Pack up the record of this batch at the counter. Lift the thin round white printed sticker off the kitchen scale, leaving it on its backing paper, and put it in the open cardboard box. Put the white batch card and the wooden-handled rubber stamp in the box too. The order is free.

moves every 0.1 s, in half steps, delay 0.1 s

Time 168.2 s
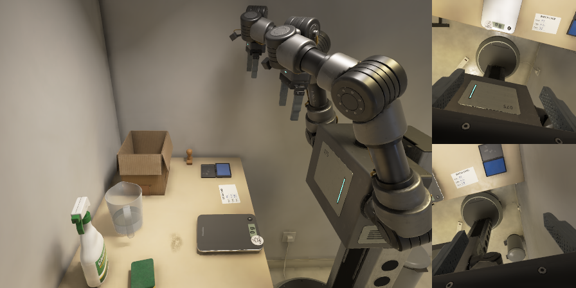C528 R539566528500600500496500600110e579533479 L554572434500600500496500600110e573536375

hold
R500496500 L500496500
R500486500e500486500 L500486500e500486500
R500472500e500472500 L500472500e500472500
R502460500e500458500 L500460500e500458500
R502450500e500456498 L502450500e500456498
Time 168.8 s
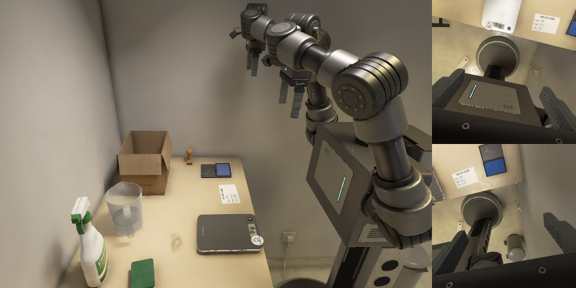C528 R538562528500600500496500600110e579529479 L554568434500600500496500600110e573532375

R502444500e500454498 L502444500e500454498
R500446500e500454498 L500446500e500454498
R500450500e500454500 L500452500e500454500
R500454500e500454500 L500456500e500454500
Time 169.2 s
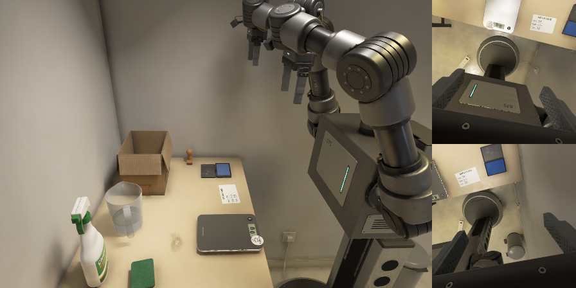C528 R539551528500600500496500600110e579520479 L554557434500600500496500600110e573523375

R500456500e500454500 L500456500e500454500
R500456500e500454500 L500454500e500454500
R500456500e500454500 L500454500e500454500
R500454500e500454500 L502454500e500454500
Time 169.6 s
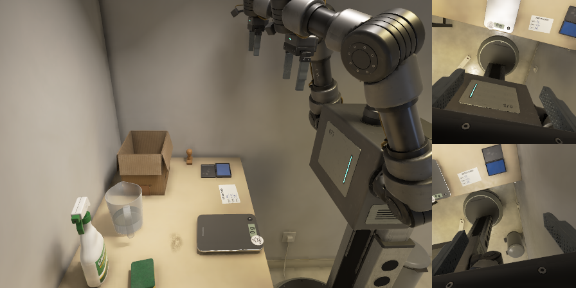C528 R539543528500600500496500600110e579511479 L554548434500600500496500600110e573514375

R500452500e500454500 L500454500e500454500
R500456500e500454500 L500456500e500454500
R500454500e500454500 L500452500e500454500
R500458500e500454500 L502458500e500454500
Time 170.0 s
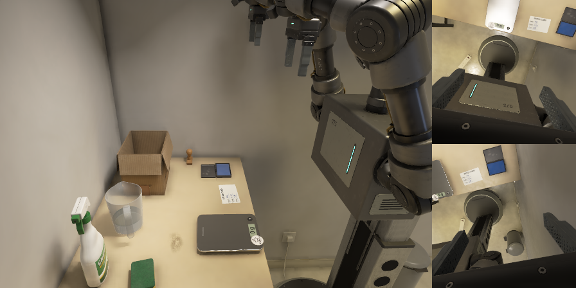C528 R539533528500600500496500600110e579501479 L554539434500600500496500600110e573504375

R500464500e500454502 L500464500e500454502
R500480500e500466502 L500480500e501468504
R500492500 L500492500
hold
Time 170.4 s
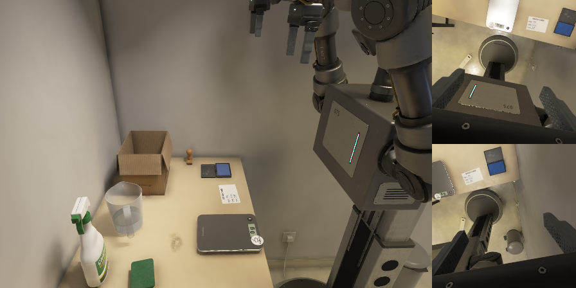C528 R539528528500600500496500600110e579495480 L554533434500600500496500600110e573498375

hold
hold
hold
R494500501501492496500
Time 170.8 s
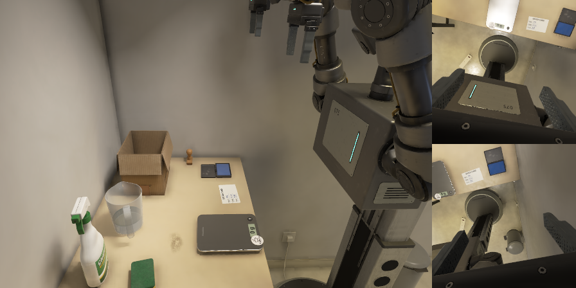C528 R538528528500600500496500600110e579495480 L554533434500600500496500600110e573498375

R485504504501480492497
R469510507504466485500
R455514511505454481496
R447514512505448479500
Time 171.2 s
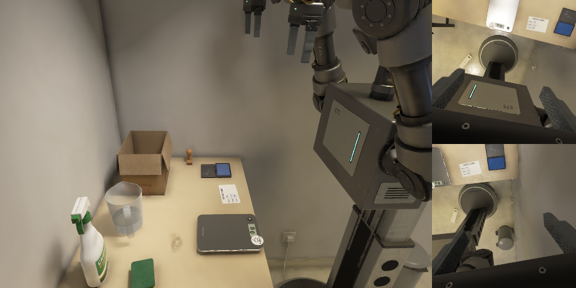C528 R533529529509600503475499597110e573497480 L554533434500600500496500600110e573498375

R447514512504444477500
R449512512504444477500e460520506
R451514512505444479500
R449514512505444479496
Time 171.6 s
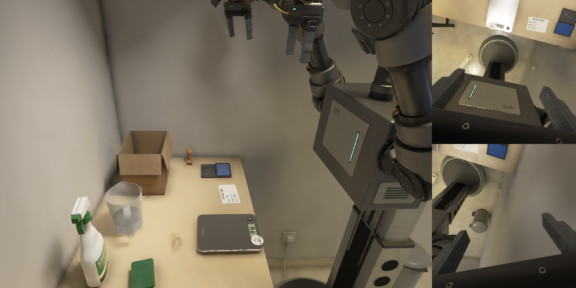C528 R523532532522597512440504580106e564502482 L554533434500600500496500600110e573498375

R449514512505444479494
R449514512505442479500
R449516512503442479497
R451516510503444481500
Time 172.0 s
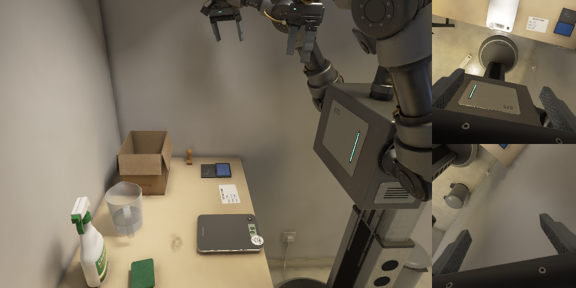C528 R512535534530592525415514551097e557507482 L554533434500600500496500600110e573498375

R451516510501444482500
R453518507501444480500
R453520507501444480495
R452520505501444480500
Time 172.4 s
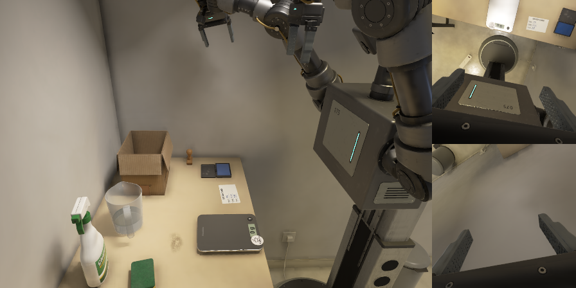C528 R503539536531588537405527516092e552511482 L554533434500600500496500600110e573498375

R452522503499442480496
R456524503497444480500
R460526500497444478496
R464528500495444479500
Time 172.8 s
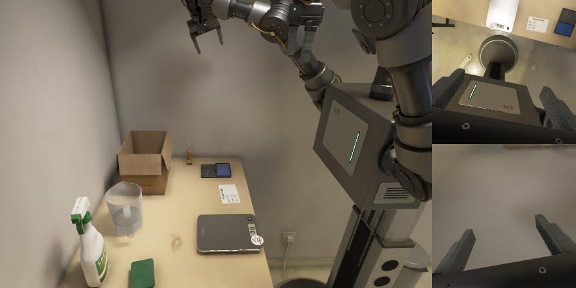C528 R494543536527584547411540478084e549514481 L554533434500600500496500600110e573498375

R465534497493444479496
R467538497491444479500
R471540496490446477496
R475544494488446478500
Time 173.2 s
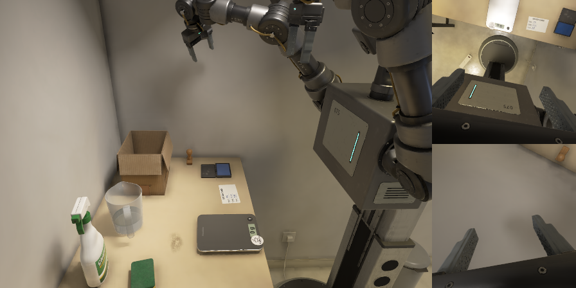C528 R487551536521583552434551445076e548515481 L554533434500600500496500600110e573498375

R479548493486446478496
R483552493484446478500
R487556494484446478496
R489560494482446478500
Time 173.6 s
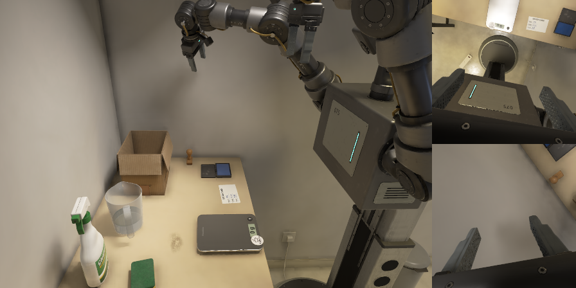C528 R483561535515585550467552421068e548514481 L554533434500600500496500600110e573498375

R491562495482446478496
R493566495481446481500
R495568497481444483500e492506503
R495568497481444485500e488514498
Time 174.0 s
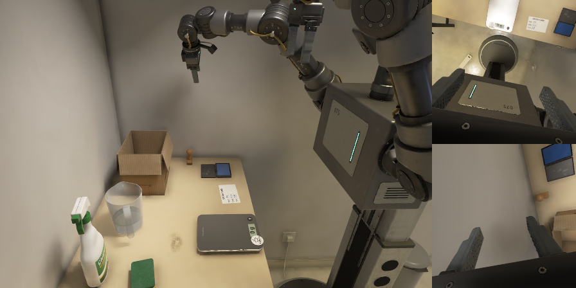C528 R482574534509589544507543410064e547515482 L554533434500600500496500600110e573498375

R498570498484444486500
R498570498484444486500
R498570498484444488497
R498572500484442488500
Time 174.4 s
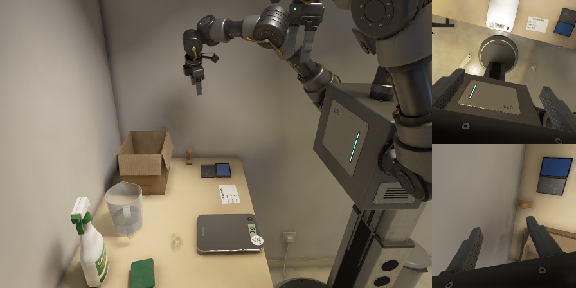C528 R481589533502593536546531417064e544519481 L554533434500600500496500600110e573498375

R499574504486442490500
R499576504488442490500
R499574504491442491500
R498576502491440491500
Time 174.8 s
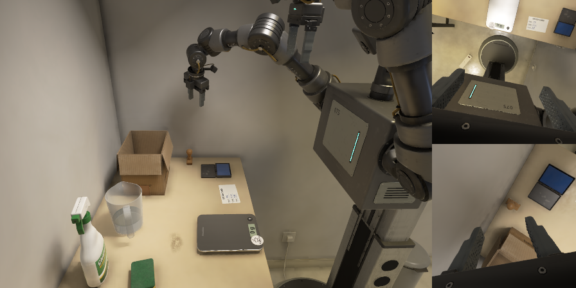C528 R481604534497596528577520439061e539525480 L554533434500600500496500600110e573498375

R496576503493440493500
R495576505495440493500
R495576507497440492500e473542506
R493578507499440492500e473544506
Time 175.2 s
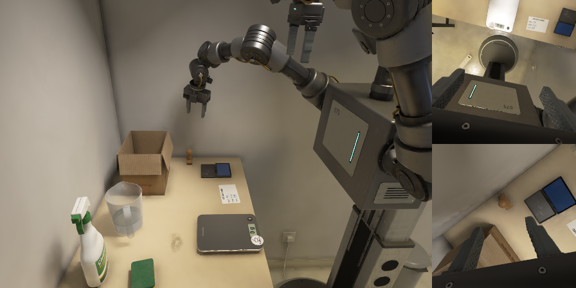C528 R480619535492597521596513476061e533533481 L554533434500600500496500600110e573498375

R491578507501440494500e470550505
R489582508505440493500e469560499
R485582506509440495500
R483582505513442494500
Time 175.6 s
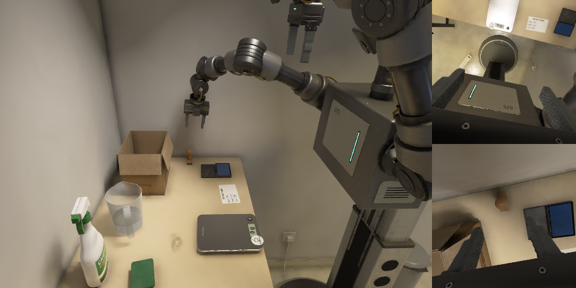C528 R477635536488597520598509517061e527545481 L554533434500600500496500600110e573498375

R479580505515444494500
R481580507517452495500
R483574509515462496500
R491560505510476498500
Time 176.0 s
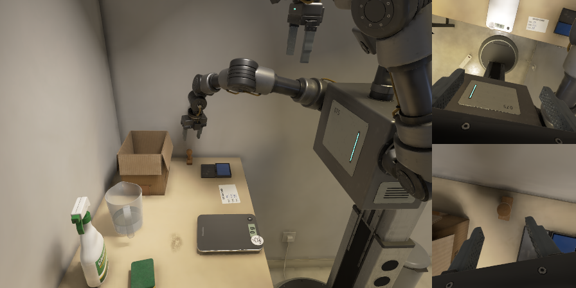C528 R474651538485596525587501550061e523560478 L554533434500600500496500600110e573498375

R495538507
R501518504
R500504502500500500500e499498506
hold
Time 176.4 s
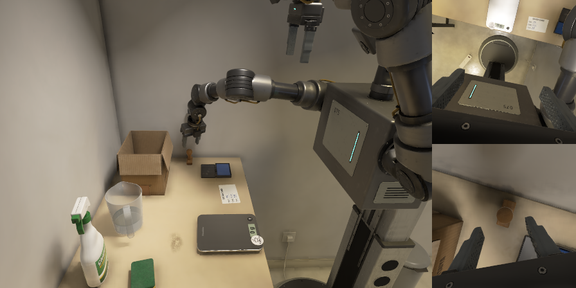C528 R473656539483595526585500553061e522564478 L554533434500600500496500600110e573498375

hold
hold
R499516504
R497532509
R494548513
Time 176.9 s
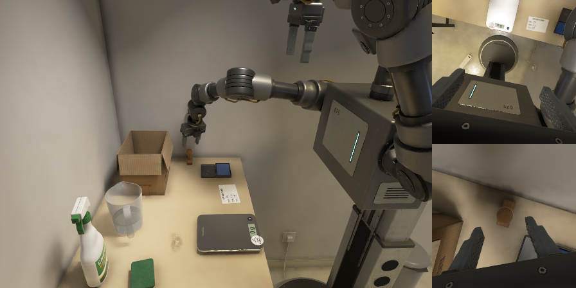C528 R473658539484595526585500553061e522566479 L554533434500600500496500600110e573498375

R492550513
R494548513
R494536511
R497520505
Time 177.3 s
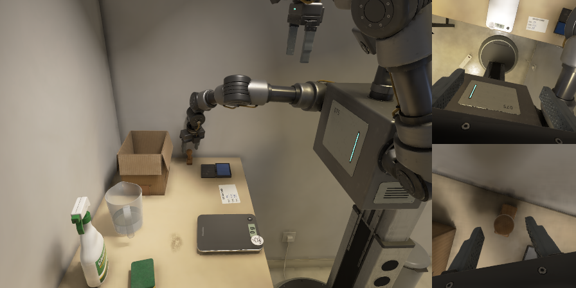C528 R471668542484595526585500553061e520573483 L554533434500600500496500600110e573498375

R498508502
R500502500
hold
hold
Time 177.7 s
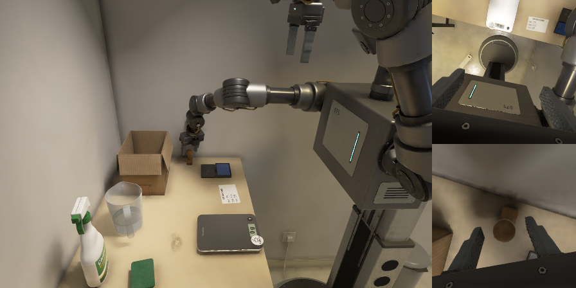C528 R471670542484595526585500553061e520574484 L554533434500600500496500600110e573498375

R500500500500500500494
hold
hold
R500498500500500500494
hold
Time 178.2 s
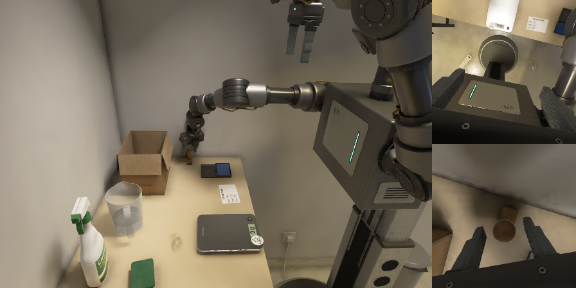C528 R471670542484595526585500553050e520574484 L554533434500600500496500600110e573498375

R500500500500500500494
hold
R502500500500500500494
hold
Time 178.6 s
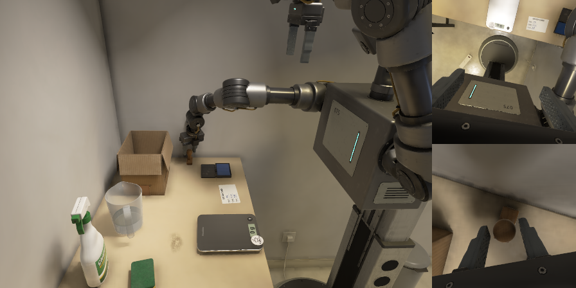C528 R471670542484595526585500553038e520574484 L554533434500600500496500600110e573498375

R500498500500500500494
hold
R500500500500500500494
hold
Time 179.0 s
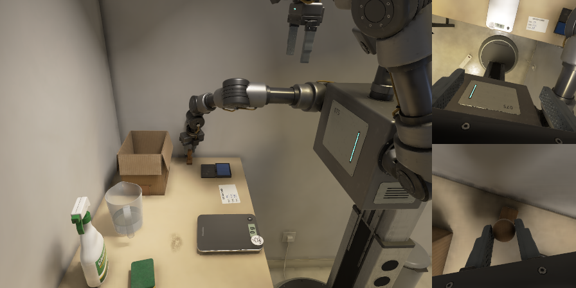C528 R471670542484595526585500553031e520574484 L554533434500600500496500600110e573498375

R502500500500500500494
R500498500
R500494500
R500480498
R501458496e505466493
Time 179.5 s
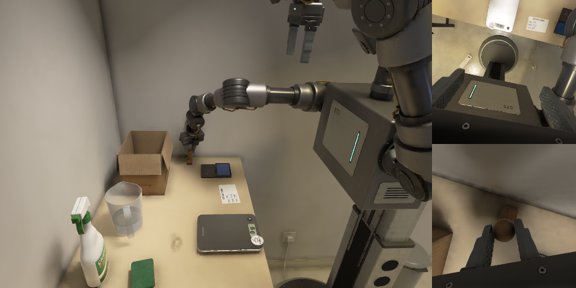C528 R471669542484595526585500553030e520573483 L554533434500600500496500600110e573498375

R501446494e507456491
R501448496
R502464498
R500484498
